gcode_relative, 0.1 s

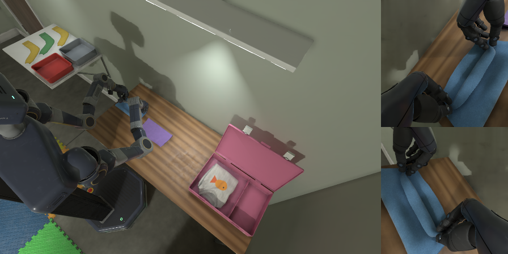R 550 83 31, -17 0 -98, 88 45 -16, 1, tips 15 37 126, 22 52 126, 4 53 126, -12 47 121, -28 49 109. L 555 252 31, -17 0 -99, -88 45 15, 0, tips 15 -40 126, 21 -54 127, 4 -53 126, -12 -47 121, -28 -48 109. Base. Camera 118 -602 1161, 43 25 -87, 59 -81 6

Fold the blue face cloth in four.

T1 G91 G1 X0.5 Y-0.3 Z-0.9 A0.0 B0.0 C0.0 S0.0
T2 G91 G1 X0.2 Y-0.1 Z-0.6
